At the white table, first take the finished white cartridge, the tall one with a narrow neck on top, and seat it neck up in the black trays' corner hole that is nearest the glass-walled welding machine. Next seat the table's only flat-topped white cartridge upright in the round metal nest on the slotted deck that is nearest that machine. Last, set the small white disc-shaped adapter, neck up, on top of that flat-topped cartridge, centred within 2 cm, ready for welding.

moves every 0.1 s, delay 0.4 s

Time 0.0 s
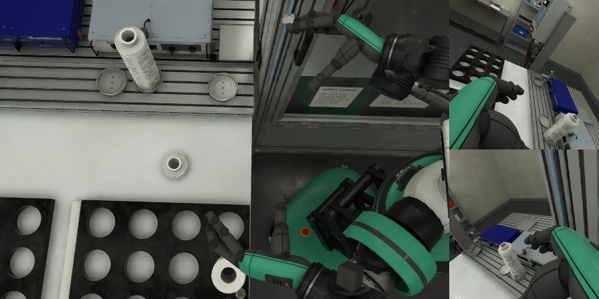C575 R532650335419555480469490595096t515488623i521606624m504606625r487607622l472604602e600703350 L504647265478543588597497526096t515512623i521394624m504394625r487393622l472396602e532702192

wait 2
L498500501
L496500501501499500500
L493500502502499501500
L490499504502499502500
L486499505502498502500e499502500
L484500506503497502500e498503501
L483499506503497503500e496505503
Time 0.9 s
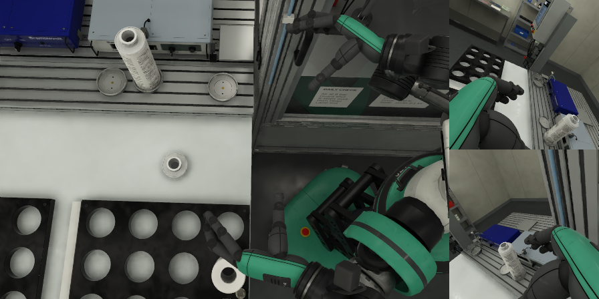C575 R532650335419555480469490595096t515488623i521606624m504606625r487607622l472604602e600703350 L503647266477542588596497526096t515512623i521394624m504394625r487393622l472396602e532702192

L481500509503498503500e494504505
L480500511503498504500e493504505
L480500514503498505500e494505506
L480499516503498506500e493504507
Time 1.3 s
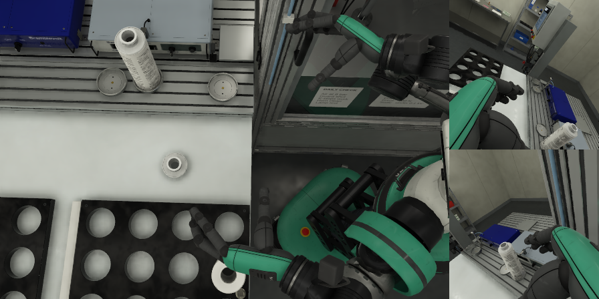C575 R532650335419555480469490595096t515488623i521606624m504606625r487607622l472604602e600703350 L497647268474538589596499529096t515512623i521394624m504394625r487393622l472396602e531704193

L480499518502498507500e493505509
Re499500500 L482498520502498508500e491503510
L484499524501498508500
L484505528500500505500
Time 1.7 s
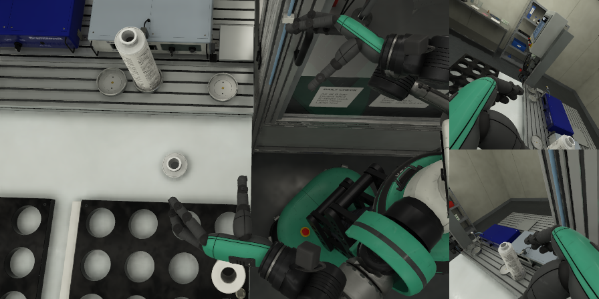C575 R532650335419555480469490595096t515488623i521606624m504606625r487607622l472604602e600703350 L487647274468532589595505532096t515512623i521394624m504394625r487393622l472396602e528706195

L483516533500502500500
L482524534500502496500
L484527533499502494500
L486528532498502494500
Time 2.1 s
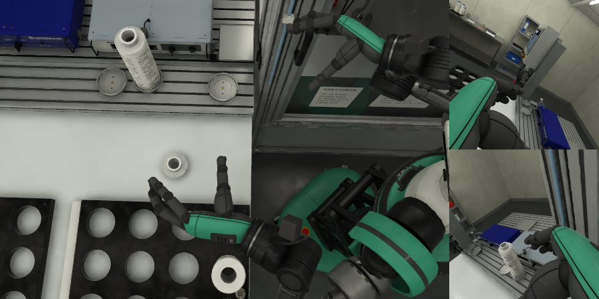C575 R532650334419555480469490595096t515488623i521606624m504606625r487607622l472604602e600703350 L481646283464528589593514533096t515512623i521394624m504394625r487393622l472396602e524708200

L487529531498502495500
L488529529498501496500
L489529526498501496500e504488489
L490528523498501497500
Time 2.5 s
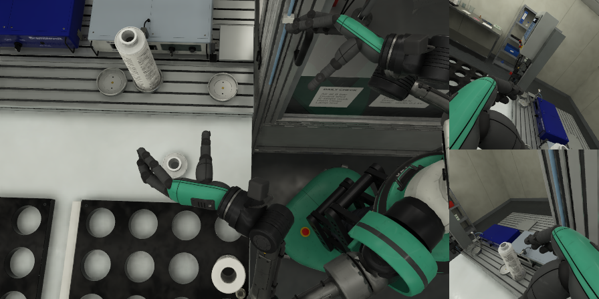C575 R532650335419555480469490595096t515488623i521606624m504606625r487607622l472604602e600703350 L474657297469531590595509530096t515512623i521394624m504394625r487393622l472396602e518713210

L490527517498500497500
R501499499 L493527518498501497500
L493524515498500497500e501491496
L493522512498500498500
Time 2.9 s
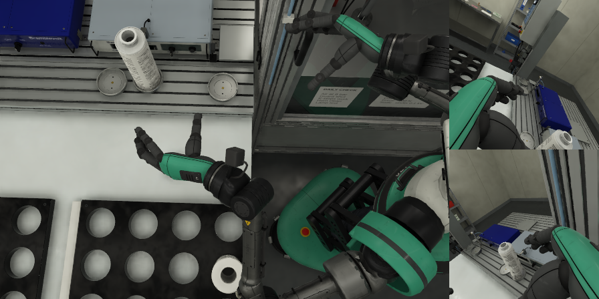C575 R532650335419555480469490595096t515488623i521606624m504606625r487607622l472604602e600703349 L469670310473536589596504528096t515512623i521394624m504394625r487393622l472396602e517714213

Re499500500 L493518508498499498500e512462482
L495517507498500498500e511465485
L493517502e510471487
L491520500499498497500e507483491
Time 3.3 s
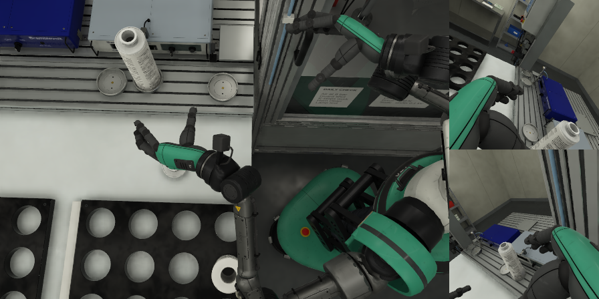C575 R532650335419555480469490595096t515488623i521606624m504606625r487607622l472604602e600703349 L466681317475540588596501527096t515512623i521394624m504394625r487393622l472396602e517712213

L492513499
L497508500
L500504501
L500500501499500500500
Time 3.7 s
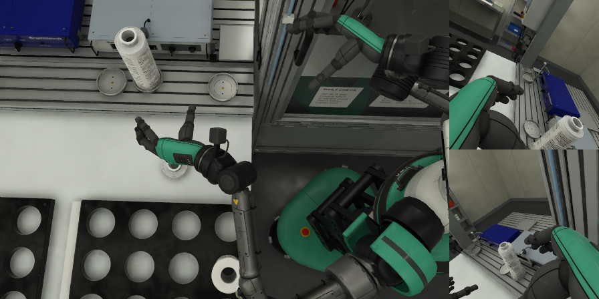C575 R533650335419555480469490595096t515488623i521606624m504606625r487607622l472604602e599704349 L465686320476542587596501526096t515512623i521394624m504394625r487393622l472396602e519704210

hold
hold
L494506511
L486512523
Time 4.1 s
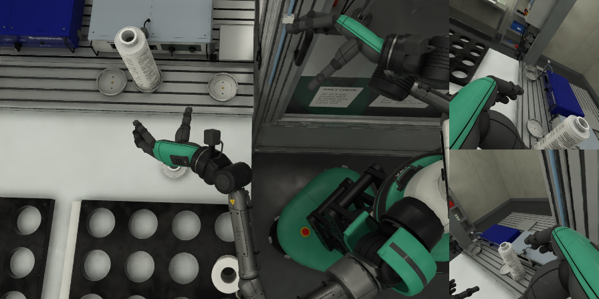C575 R532650335419555480469490595096t515488623i521606624m504606625r487607622l472604602e599703349 L463689320475543587596500527096t515512623i521394624m504394625r487393622l472396602e520702209

L481516532499500499500
L478517536
L477518537499499500500e491490534
L477518537499499500500
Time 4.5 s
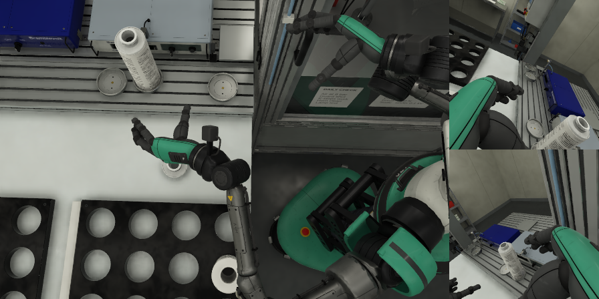C575 R533650334419555480469490595096t515488623i521606624m504606625r487607622l472604602e599703349 L461691323475544586596500527096t515512623i521394624m504394625r487393622l472396602e519701210

L477517537499500500500
L478519537499500500500
L480519535499499500500
L483518534499499500500e499499540
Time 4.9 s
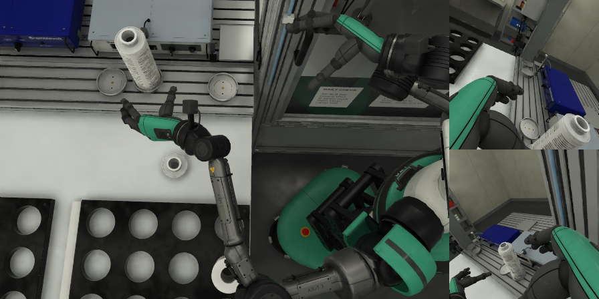C575 R532650335419555480469490595096t515488623i521606624m504606625r487607622l472604602e599703349 L452699339476546585596500527096t515512623i521394624m504394625r487393622l472396602e515698223

L488516529
L492512522
L496507512
hold
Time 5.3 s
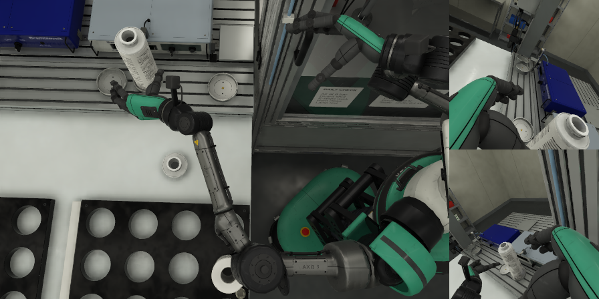C575 R532650335419555480469490595096t515488623i521606624m504606625r487607622l472604602e599703349 L442708356476548585596499527096t515512623i521394624m504394625r487393622l472396602e512697244

L500500500
hold
L500501502
L499507512
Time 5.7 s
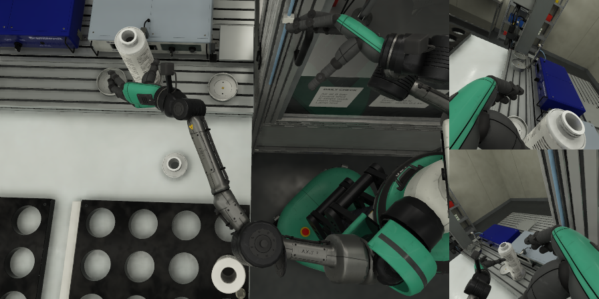C575 R532650335419555480469490595096t515488623i521606624m504606625r487607622l472604602e599703349 L440712362476548585596500527096t515512623i521394624m504394625r487393622l472396602e512698251

L498513522499500500500
L496517528
L494518530
L493517528
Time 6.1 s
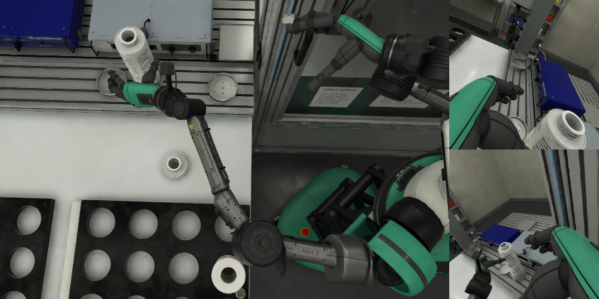C575 R532650335419555480469490595096t515488623i521606624m504606625r487607622l472604602e599703349 L440712363476548585596500528096t515512623i521394624m504394625r487393622l472396602e512698252

L493516525
L494512519
L496509514
L498504507
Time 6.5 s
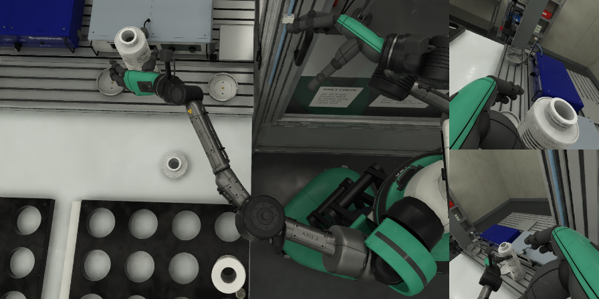C575 R532650335419555480469490595096t515488623i521606624m504606625r487607622l472604602e599703349 L438720375476549584596500527096t515512623i521394624m504394625r487393622l472396602e515701265

L499501502
hold
hold
hold
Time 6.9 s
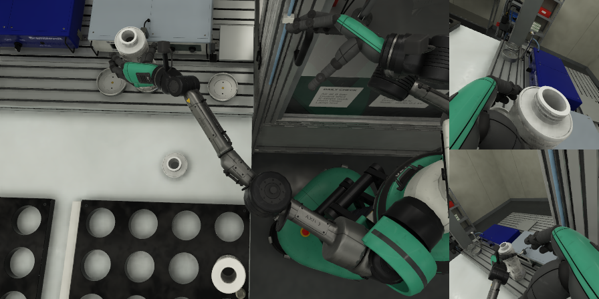C575 R532650335419555480469490595096t515488623i521606624m504606625r487607622l472604602e599703349 L436725383476549584596500527096t515512623i521394624m504394625r487393622l472396602e520706278

hold
Lt500495501i500505501m500506500r500506500l500504502
Lt500489501i500511501m500511500r500511500l500508504
Lt500489501i500512501m500512500r500512500l500507504
Lt500488500i500512500m500512500r500512500l500505502
Lt500501500i500511500m500512500r500512500l501506503
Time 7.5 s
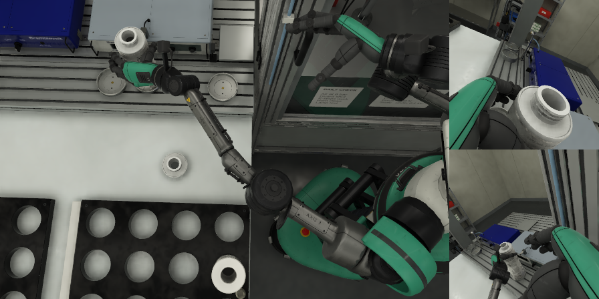C575 R532650335419555480469490595096t515488623i521606624m504606625r487607622l472604602e599703349 L436725383476548584596500527096t515512623i521394624m504394625r487393622l472396602e521706280

Lt500502500i500499500m500512500r500512500l501507503
Lt500488501i500501500m500499500r500502500l500506502
Lt501470500i500508500m500499499
Lt502459497i499516500m500503499r500497500
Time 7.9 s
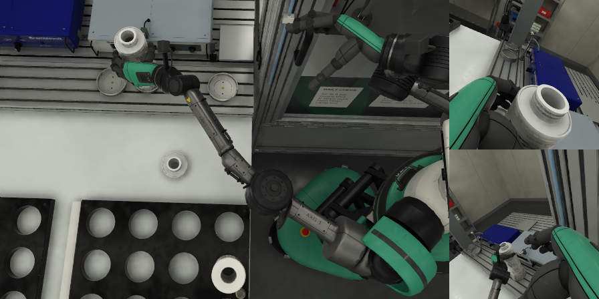C575 R532650335419555480469490595096t515488623i521606624m504606625r487607622l472604602e599703349 L436725383476548584596500527078t515501624i521408626m504407625r488407622l472404606e521706280

Lt502462496i499520500m500509499r500506500
Lt501464496i499522500m500512499
hold
hold
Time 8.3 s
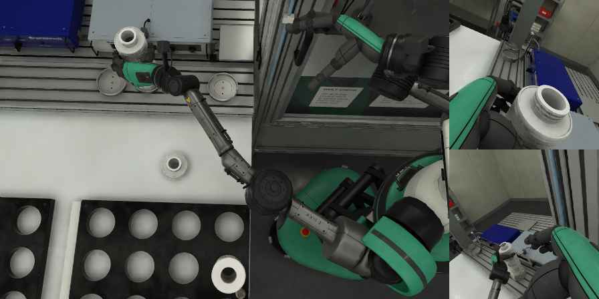C575 R532650335419555480469490595096t515488623i521606624m504606625r487607622l472604602e599703349 L435725383476548584596500527076t515500624i521408625m504409625r487413622l473412609e521706280

L499499500
hold
hold
hold
L501493500
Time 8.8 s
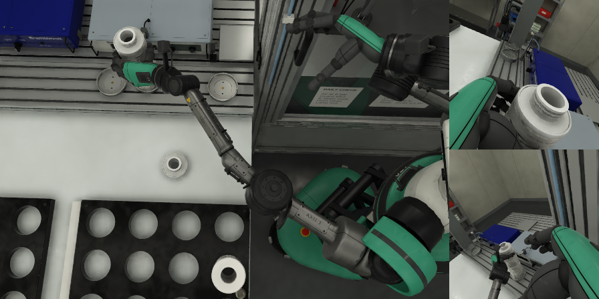C575 R532650335419555480469490595096t515488623i521606624m504606625r487607622l472604602e599703349 L435725383476548584596500528074t516498625i520408625m504409625r487413622l472411609e521706280

L501486500
L501479500
L501477499
L501484499
L501493499
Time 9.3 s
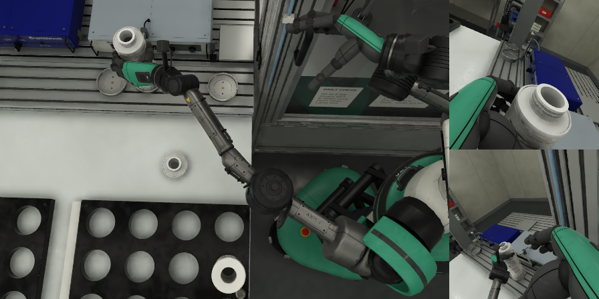C575 R532650335419555480469490595096t515488623i521606624m504606625r487607622l472604602e599703349 L435724383476549584596500528074t515498625i520408625m503409625r487413622l472411609e521706280

hold
Lt500464495i501521499r501506499
L501497499501501500500
L504488497500506500500
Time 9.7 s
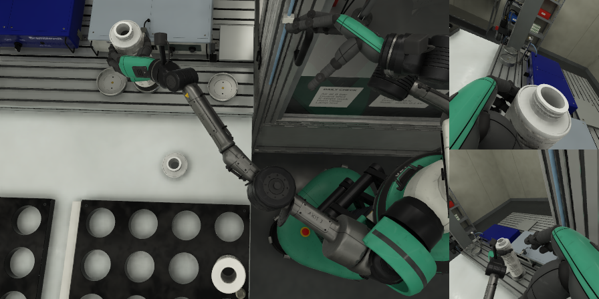C575 R532650335419555480469490595096t515488623i521606624m504606625r487607622l472604602e599703349 L435717383476548584596500528074t515498625i520408625m503409625r487413622l472411609e522703281

L508478494499511500500e491490482
L518470486499514500500t504463496m501510499r501507500e484485462
L529469478499515500500e480483446
L536471470499514500500
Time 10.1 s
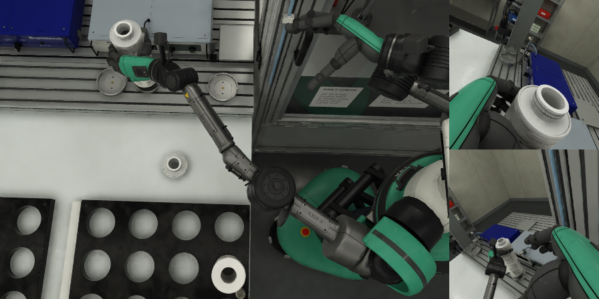C575 R532650335419555480469490595096t515488623i521606624m504606625r487607622l472604602e599703349 L435716383477548585597500526074t513498624i521409625m504409625r487413621l472411609e521703279

L539478464498513500500
L538483461499513500500
L537486459499513500500
L535490457499513500500e501505445
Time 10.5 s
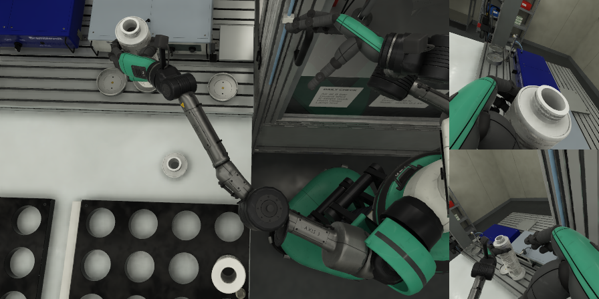C575 R532650335419555480469490595096t515488623i521606624m504606625r487607622l472604602e599703349 L443706378492550586600500509074t513499624i521409625m504409625r488413621l472411609e516698266

L533492455499514500500t504463496i499520499m500510499e504506449
L532495453498514500500e507511451
L531497452498514500500e510512454
L528500452499515500500
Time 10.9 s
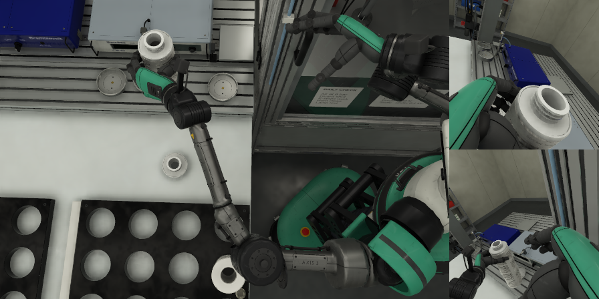C575 R532650335419555480469490595096t515488623i521606624m504606625r487607622l472604602e599703349 L459699362507551586600500492074t514499624i521409625m504409625r488413621l472411609e512697241

L526501451499516500500
L525503450499516500500
L524504450499516501500
L523506450499517501500
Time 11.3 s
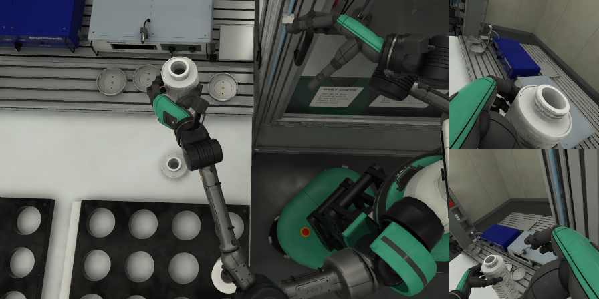C575 R532650335419555480469490595096t515488623i521606624m504606625r487607622l472604602e599703349 L472697342522553582596500473074t515499624i521409625m504410625r488414621l472411609e515701220

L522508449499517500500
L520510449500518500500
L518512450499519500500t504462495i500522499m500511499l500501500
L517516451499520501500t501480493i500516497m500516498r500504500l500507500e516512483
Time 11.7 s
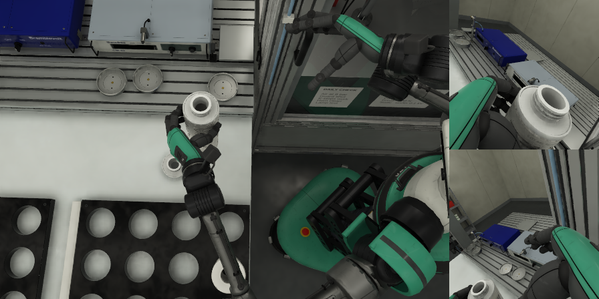C575 R532650335419555480469490595096t515488623i521606624m504606625r487607622l472604602e599703349 L483699321539554574588501453074t515499624i521409625m504410625r488414622l472411609e522708203

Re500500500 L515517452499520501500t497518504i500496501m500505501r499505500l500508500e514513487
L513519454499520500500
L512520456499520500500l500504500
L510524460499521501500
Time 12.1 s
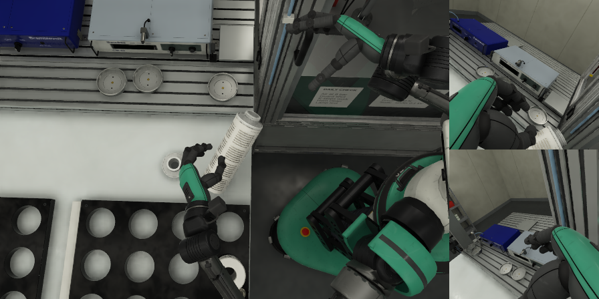C575 R532650335419555480469490595096t515488623i521606624m504606625r487607622l472604602e599703349 L492703299556555562574501433024t518464621i521429625m504419624r488420621l472412609e532713191

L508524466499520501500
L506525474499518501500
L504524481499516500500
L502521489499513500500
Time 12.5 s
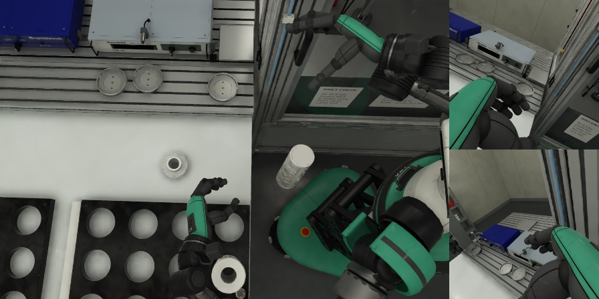C575 R532650335419555480469490595096t515488623i521606624m504606625r487607622l472604602e599703349 L499711279570556544553501415039t515479624i521426625m504425625r487424621l472420609e537717186

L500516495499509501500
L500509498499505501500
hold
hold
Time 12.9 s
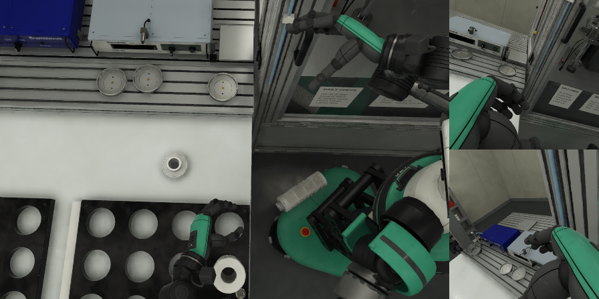C575 R532650335419555480469490595096t515488623i521606624m504606625r487607622l472604602e599703349 L502721266578557525529502404041t515481625i521425626m504425625r487424621l472422609e538717186

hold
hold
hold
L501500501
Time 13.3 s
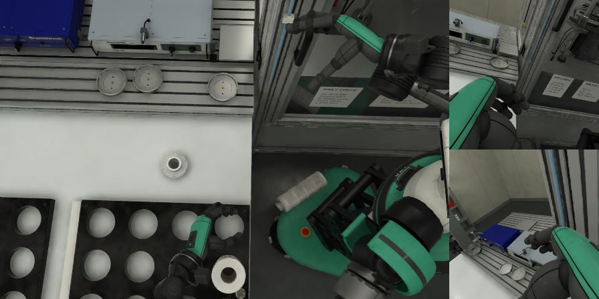C575 R532650335419555480469490595096t515488623i521606624m504606625r487607622l472604602e599703349 L502725264579558517521501402041t515481625i521425626m504425625r487424621l472422609e536717187

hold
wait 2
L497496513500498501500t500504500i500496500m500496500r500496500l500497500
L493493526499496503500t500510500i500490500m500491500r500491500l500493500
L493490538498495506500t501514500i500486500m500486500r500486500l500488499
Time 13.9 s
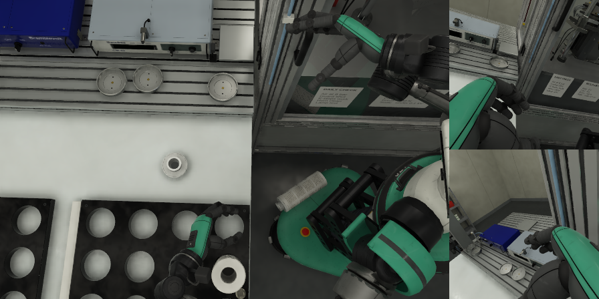C575 R532650335419555480469490595096t515488623i521606624m504606625r487607622l472604602e599703349 L502725265579558517521501402041t515481625i521425626m504425625r487424621l472422609e536717187

L495489545497493507500t501517500i500484500m500484500r500484500l500487498
L499489548495492508500t500517500i500483500m500483500r500484500l500487496
L503489549494491508500t500517498i500487499m500484500r501487500l500488495
L507491550493491509500i500492499m500489500l500492496
